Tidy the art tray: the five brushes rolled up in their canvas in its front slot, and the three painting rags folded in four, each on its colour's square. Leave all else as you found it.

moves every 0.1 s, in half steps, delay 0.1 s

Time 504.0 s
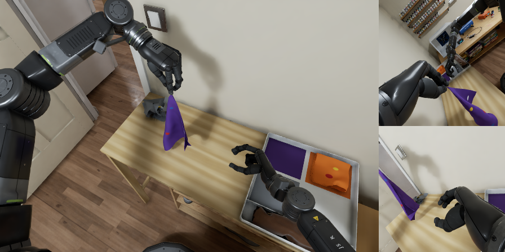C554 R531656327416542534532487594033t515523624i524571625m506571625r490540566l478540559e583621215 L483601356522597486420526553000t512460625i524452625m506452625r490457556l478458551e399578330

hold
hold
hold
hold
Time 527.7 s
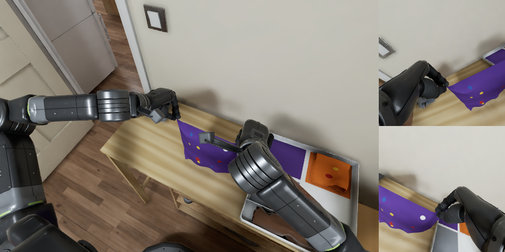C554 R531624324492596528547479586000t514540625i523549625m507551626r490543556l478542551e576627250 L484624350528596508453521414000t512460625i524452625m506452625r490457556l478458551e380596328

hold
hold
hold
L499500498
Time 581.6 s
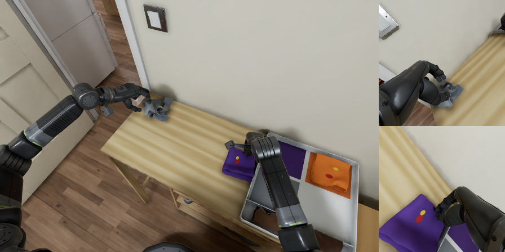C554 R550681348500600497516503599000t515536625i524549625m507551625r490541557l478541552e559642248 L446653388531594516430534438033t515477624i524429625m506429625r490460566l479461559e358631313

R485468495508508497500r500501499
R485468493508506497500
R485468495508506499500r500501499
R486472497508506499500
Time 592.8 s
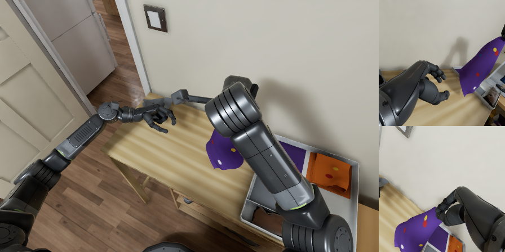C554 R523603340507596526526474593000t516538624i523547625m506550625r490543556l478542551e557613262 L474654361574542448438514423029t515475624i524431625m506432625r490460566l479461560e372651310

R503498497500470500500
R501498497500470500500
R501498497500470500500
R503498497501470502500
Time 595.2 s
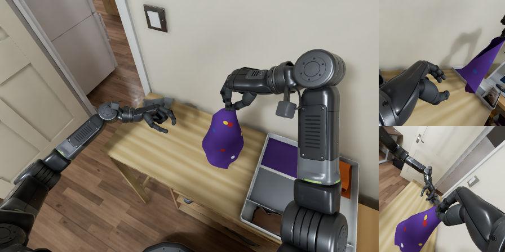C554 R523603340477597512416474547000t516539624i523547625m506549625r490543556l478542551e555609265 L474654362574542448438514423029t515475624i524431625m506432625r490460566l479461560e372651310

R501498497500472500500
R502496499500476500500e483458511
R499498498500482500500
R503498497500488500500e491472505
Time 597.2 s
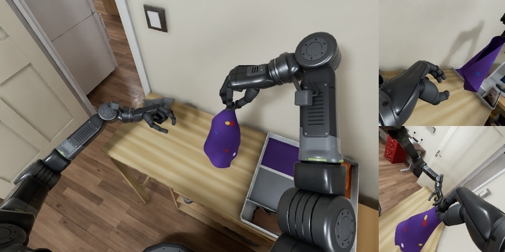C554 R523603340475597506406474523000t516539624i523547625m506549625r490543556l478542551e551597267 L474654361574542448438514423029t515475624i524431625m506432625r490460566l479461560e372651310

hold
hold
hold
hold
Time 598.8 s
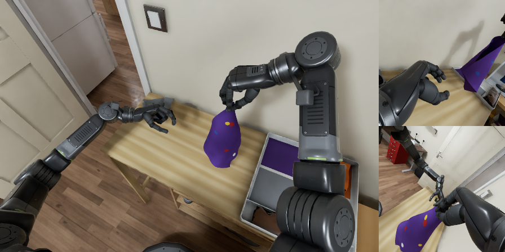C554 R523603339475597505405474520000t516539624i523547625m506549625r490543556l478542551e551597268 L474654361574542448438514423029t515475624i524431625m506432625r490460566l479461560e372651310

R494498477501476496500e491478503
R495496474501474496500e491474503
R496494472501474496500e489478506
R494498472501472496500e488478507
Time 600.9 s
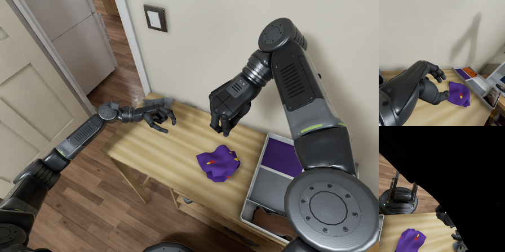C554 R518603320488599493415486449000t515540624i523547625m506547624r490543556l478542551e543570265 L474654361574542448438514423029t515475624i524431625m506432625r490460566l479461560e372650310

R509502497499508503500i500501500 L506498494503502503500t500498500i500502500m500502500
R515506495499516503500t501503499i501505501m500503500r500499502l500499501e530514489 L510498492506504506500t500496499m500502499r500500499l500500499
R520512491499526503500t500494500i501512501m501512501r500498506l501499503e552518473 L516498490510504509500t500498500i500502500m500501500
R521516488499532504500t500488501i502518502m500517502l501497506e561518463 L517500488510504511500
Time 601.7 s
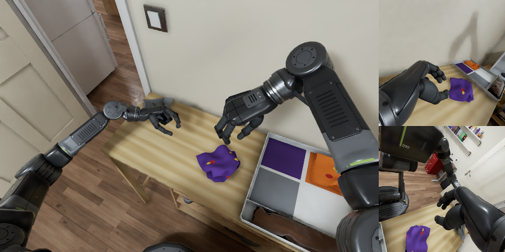C554 R524609319482598497404482480024t515527624i524566625m506567625r490541562l479539559e560575254 L478656359565557450432515428025t515473624i524433625m506433625r490460566l479461559e374647314

R524518489501534504500r500500502l500500501e549530453 L519502489511506513500
R524518489501536504500r500500502e546532451 L519500487511506513500
R521516488499536504500r500500502e541530453 L517500488512506510500
R521514488499534504500e536532453 L517500489512506510500
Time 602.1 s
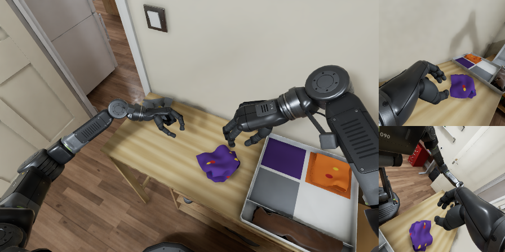C554 R529613317479598502402479506025t515527624i524567625m507567625r490541565l479539560e570582244 L482657357557567452427514433025t515473624i524433625m506433625r490460566l479461559e376645316

R522514490501534504500e533532456 L516500490513506512500
R523516492501534504500e530530453 L517502489513508512500
R523516492501536504500 L517502489513508512500
R523518492499536504500 L517504489511506513500
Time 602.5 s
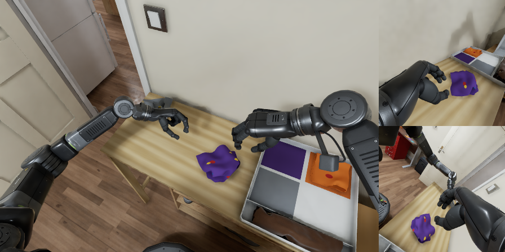C554 R534616316478597508408476531025t515527624i524567625m506567625r490541566l479539560e578588234 L486658355549576456423514438025t515473624i524433625m506433625r490460566l479461559e379643319

R522518490500534506500 L516500490510506511500
R520518491500534506500 L516500490512506510500
R519522495495532510500 L518500491513506512500
R520524497490530514500 L517502489513506512500
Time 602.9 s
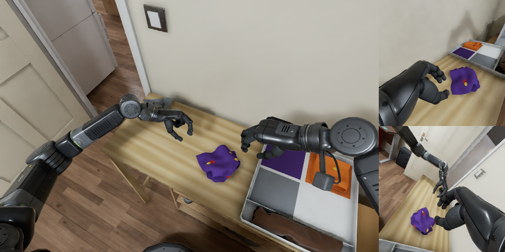C554 R538621315476596513420473554025t515527624i524567625m506567625r490541566l479539560e582591224 L489659354540583461419512443025t515473624i524433625m506433625r490460566l479461559e383641321

R521526499489528517500 L517502489513506512500
R521526499489528517500 L516502490512506510500
R519526500490528519500e506510481 L516506490512506510500
R516526498490528519500e506504481 L515510488512506510500
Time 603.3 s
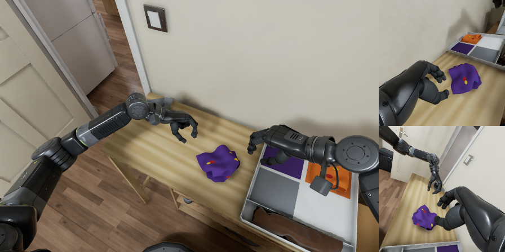C554 R543627315467594511438469572025t515527624i524567625m507567625r490541566l479539560e584595218 L492661352530589467415509448025t515473624i524433625m506433625r490460566l479461559e388639324

R516524498489528517500e504508482 L516514486514506510500
R516526498487526517500 L517518483514506510500
R519526500487528517500 L518516485514508510500
R521528499489528517500 L516520486514508510500
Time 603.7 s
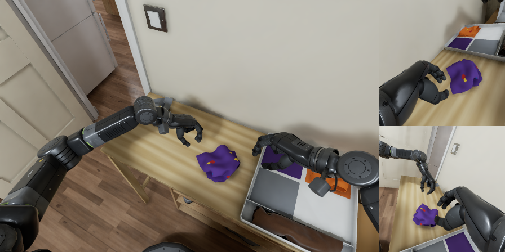C554 R546633315456589511458469586025t515527624i524567625m507567625r490541566l479539560e585597214 L496664350522594475412508453025t515473624i524433625m506433625r490460566l479461559e392639325

R518526498490528519500 L517518488513506508500
R516526498488528519500 L518518485513506508500
R518526498489528517500 L518518485514506510500
R518528498489528517500 L518518485514508510500
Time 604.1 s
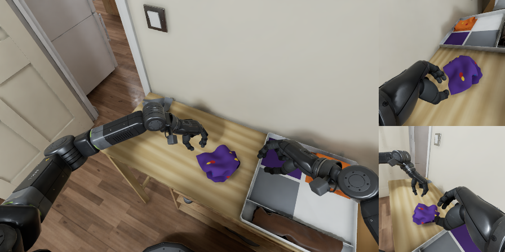C554 R550639315447584513482473595025t515527624i524567625m507567625r490541566l479539560e586599210 L500669347514598484409506458025t515473624i524433625m506433625r490460566l479461559e396639325

R516526498490524520500 L519516487514508510500
R512524498492520526500 L517518488514506510500
R510522498496516529500 L517520488513506508500
R509520497498514530500 L516520486512506509500
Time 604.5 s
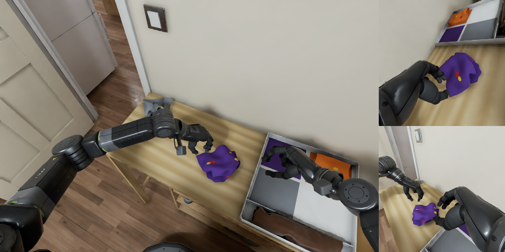C554 R554645315436574518502479598025t515526624i524567625m506567625r490541566l479539560e586603207 L504674345506600494407503463025t515473624i524433625m506433625r490460566l479461559e402639326

R507518495499514532500e498546484 L511522490509506507500
R505520496499512532500e496550484 L505526492508504504500
R504520494500510530500e495548487 L500530494505502502500
R501516496501510527500e494546489 L499528496
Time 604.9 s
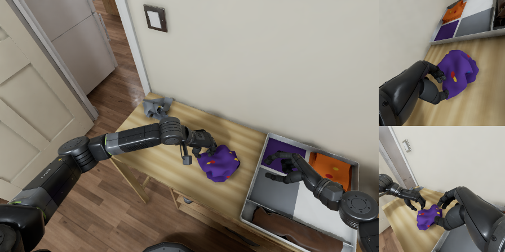C554 R555649314422558524516482597025t515527624i524567625m507567625r490541566l479539560e586612204 L506679343501600500406501467025t515473624i524433625m506433625r490460566l479461559e406641325

R501510496499508522500e494534489 L497518499
R501506497499506515500e496522495 L497510499
hold
R496500499
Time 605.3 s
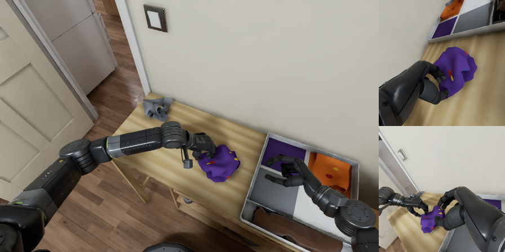C554 R556651314416546528524486596025t515526624i524567625m506567625r490541566l479539560e585619202 L506683343501600501406501467025t515473624i524433625m506433625r490460566l479461559e406642324

R496498499 L498498501
R497498499500500500500
hold
L497504499
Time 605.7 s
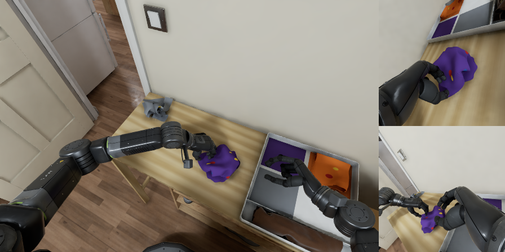C554 R556651314416546528524486596025t515526624i524567625m507567625r490541566l479539560e585619202 L506683343501600501406501467025t515473624i524433625m506433625r490460566l479461559e406643324

L497512499
L497514499
L499512498
L497506499
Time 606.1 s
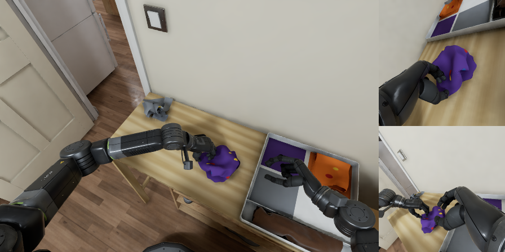C554 R556651314416546528524486596025t515526624i524567625m507567625r490541566l479539560e585619202 L507686343501600501406501467025t515473624i524433625m506433625r490460566l479461559e406644324

L497502499
hold
hold
hold
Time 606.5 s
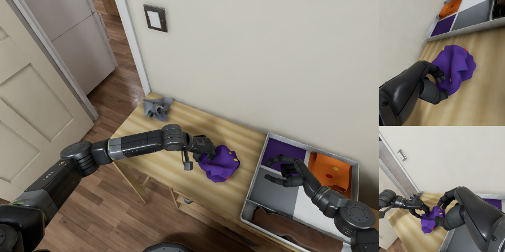C554 R556651314416546528524486596025t515526624i524567625m507567625r490541566l479539560e585619202 L507687343501600501406501467024t515473624i524433625m506433625r490460566l479461559e406644323

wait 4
L497500499
hold
Li501500500
hold
Lm499500500
hold
L497500499
hold
Lt500495500i499505500m501505500
hold
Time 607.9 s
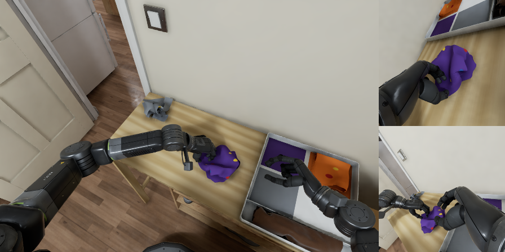C554 R556651314416546528524486596025t515526624i524567625m507567625r490541566l479539560e585619202 L507687343501600501406501467024t515473624i524434625m506433625r490460566l479461559e406644323

L497502499t500495500i500505500
Lt500496500i500505500m500505500
Lt500496500i500505500m500505500
Lt500496500i500506500m500505500
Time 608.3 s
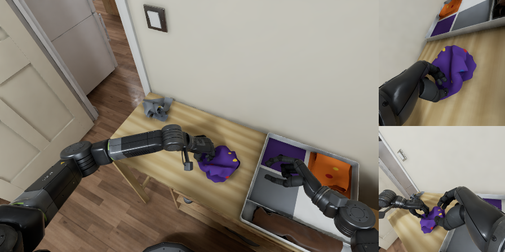C554 R556651314416546528524486596025t515526624i524567625m507567625r490541566l479539560e585619202 L507687343501600501406501467012t515467624i524439626m506439625r490460566l479461559e406644323

L496500499t500495500i500506500m500505500
Lt500495500i500506500m500505500
Lt500494500i500507500m500506500
L497502499t500493500i499507499m500506500
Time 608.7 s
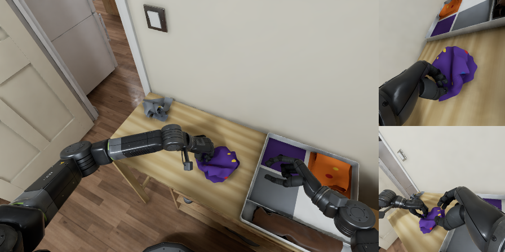C554 R556651314416546528524486596025t515526624i524567625m507567625r490541566l479539560e585619202 L507687343501600501406501467004t515464625i524445626m507445626r490460566l479461559e406644323

Lt500491499i499508498m500506499
Lm500507499
Lt500490497m499504498
Lt500486495i499504498m499506497r500499498l500499498
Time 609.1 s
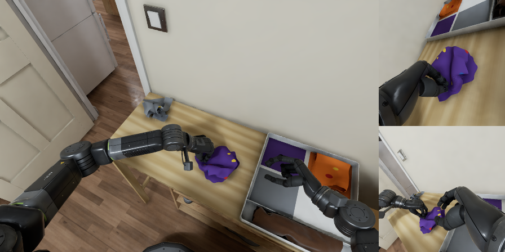C554 R556651314416546528524485596025t515526624i524567625m507567625r490541566l479539560e585619202 L507687343501600501406501467000t515461626i524452625m507450626r490460566l479461559e406644323

Lt501484494i498506497m499506496r500500497l501500497
Lr500500497l501500497
Li498505498r500500497l501500498
Lr500500497l500500498
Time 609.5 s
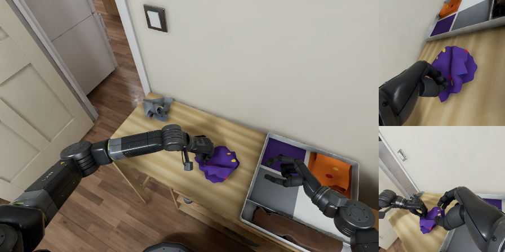C554 R556651314416546528524486596025t515526624i524567625m507567625r490541566l479539560e585619202 L507687343501600501406501467000t515457624i524453624m507451625r490460563l479461556e406644323

Lm499505498r500500497l500500498
Lr500500497l500500498
L498496501499500498500r500499497l500499498
L496490501501500496500l500499498
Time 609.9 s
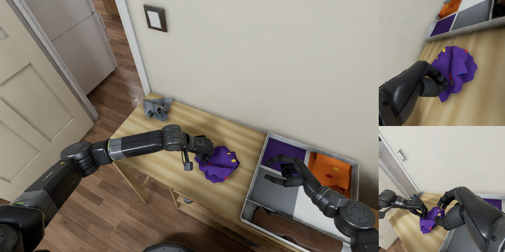C554 R556651314416546528524486596025t515526624i524567625m507567625r490541566l479539560e585619202 L507687343501600501406501467000t515457624i524452625m506451625r490460559l479461554e406644323

L496484499t501488496
L496480499501498496500r499499498l500499499
L497482499l500499499
Lr500499499l500499499
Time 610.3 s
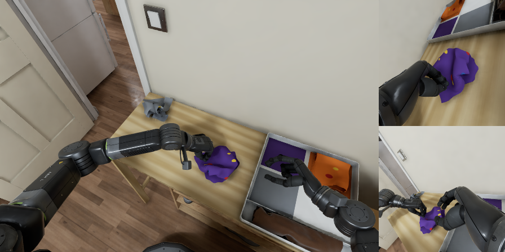C554 R556651314416546528524486596025t515526624i524567625m507567625r490541566l479539560e585619202 L506684343504600501406504466000t515456624i524452625m506451625r490459557l479459552e405644324

Lr500498499l500499499
hold
Lt500497499i499499500m500500499r500500503l501501502
Lr500502505l501502505
L496498501r500502506l501502505
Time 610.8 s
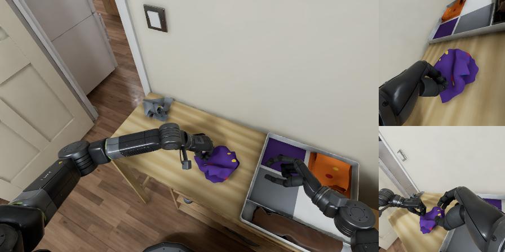C554 R556651314416546528524486596025t515526624i524567625m507567625r490541566l479539560e585619202 L506684343504600501406504466000t515457625i524450625m506450625r490458558l479459552e404644324

L494498502t501493498i499503499m500503499
L494498502t501492497m500504498r500500501l500500501
Lt501493497r500499498l500499499
Lt500495498m499503499r500499498
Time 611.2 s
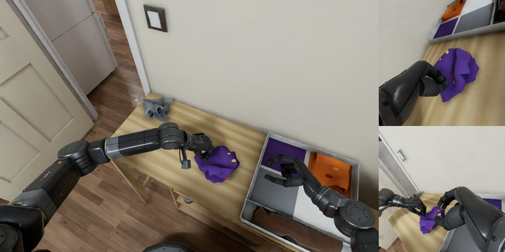C554 R556651314416546528524486596025t515526624i524567625m507567625r490541566l479539560e585619202 L506684344504600501406504466000t515456624i524450626m507450625r490459562l479460556e404644324

Lt500494498m499503499r500500499
Lt500492497i498504498m499504498
Lm500503498r500500499l500500499
hold
Lt501491497m500504498r500499498l500500498
Lt501490497i499505499
L495496498501500497500t501496498i499500500m500500499r499500500l501500500
L492492496503502497500t500509500i501489501m500490500r500501504l501502503
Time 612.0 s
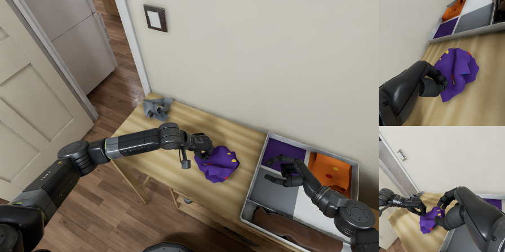C554 R556651314416546528524486596025t515526624i524567625m506567625r490541566l479539560e585619202 L506684344504600501406504466000t515456624i524449625m506450625r490458559l478460553e404644324

L492492496t500518500i500483500m500482501l501501506
L492492496501500497500t500519501i502484500m500485501r500500504l500501505
L492494496501500496500i500489499m500490500r500500503
L492494496
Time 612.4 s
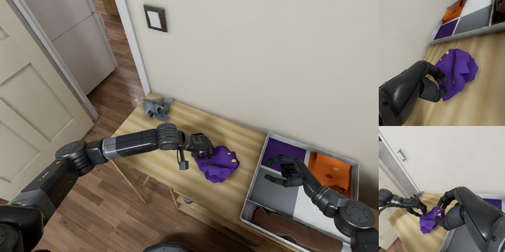C554 R556651314416546528524486596025t515526624i524567625m507567625r490541566l479539560e585619202 L505682343506600503406506467020t515470624i524435626m506435626r490459563l479461558e402644324

Lr500500502l500500501
L497496497502500499500r500501501
Lr500501501
L497498499
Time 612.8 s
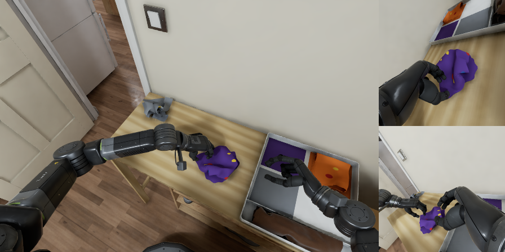C554 R556651314416546528524486596025t515526624i524567625m507567625r490541566l479539560e585619202 L504682343507600503406508467029t515476625i524431625m506431625r490459565l478461560e401644323

hold
L500504500
L500508500498500501500
L502512499499500503500
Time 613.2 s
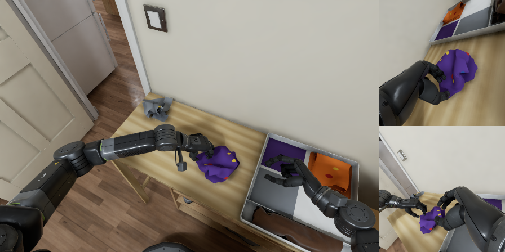C554 R556651314416546528524486596025t515526624i524567625m507567625r490541566l479539560e585619202 L505683343507600503406508467030t515476625i524431625m506431625r490460566l478461560e401644323

L502514499
L502514499499500503500
L501510502
L499504503
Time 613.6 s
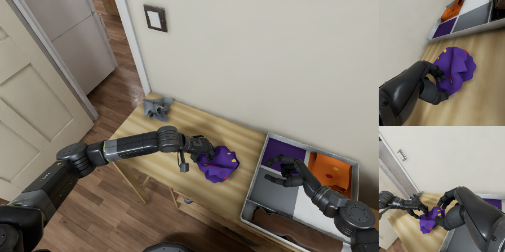C554 R556651314416546528524486596025t515526624i524567625m507567625r490541566l479539560e585619202 L505686343505600502406505467030t515476625i524431625m506431625r490460566l478461560e402645323

hold
hold
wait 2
L499500498
L499502498
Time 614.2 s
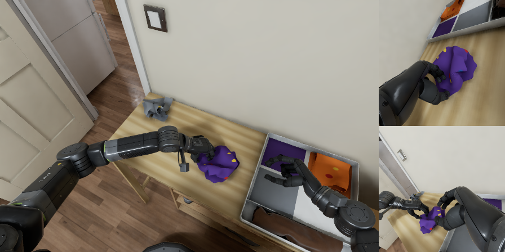C554 R556651314416546528524486596025t515526624i524567625m507567625r490541566l479539560e585619202 L505687343505600502406505467030t515476625i524431625m506431625r490460566l478461560e403645323

L497504499
L497504499
hold
Lt500499499
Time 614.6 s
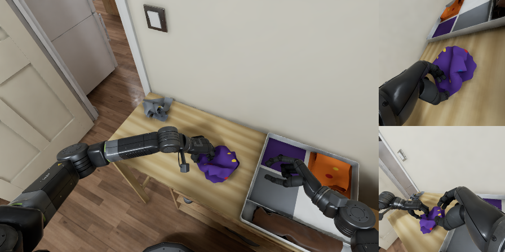C554 R556651314416546528524485596025t515526624i524567625m506567625r490541566l479539560e585619202 L506687343505600502406505467030t515476625i524431625m506431625r490460566l478461560e403645323

hold
Lt501499500
Lt501499500
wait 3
L498504501499500503500
hold
L497502499499500503500
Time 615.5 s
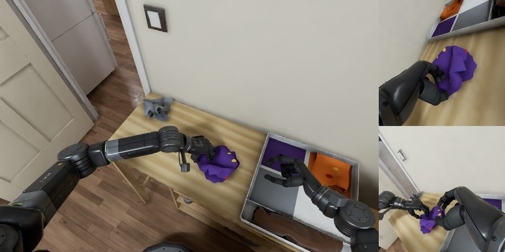C554 R556651314416546528524486596025t515526624i524567625m506567625r490541566l479539560e585619202 L506687343504600502406504467029t515475624i524431625m506431625r490460566l478461560e403645323

hold
Lt501499501
L496504499
hold
hold
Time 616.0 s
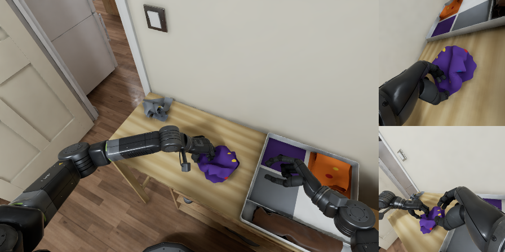C554 R556651314416546528524486596025t515526624i524567625m507567625r490541566l479539560e585619202 L506687343503600501406503467029t515475625i524431625m506431625r490460566l478461560e404645323

hold
Lt501500500
L497504499499500503500
L498504501499500504500
hold
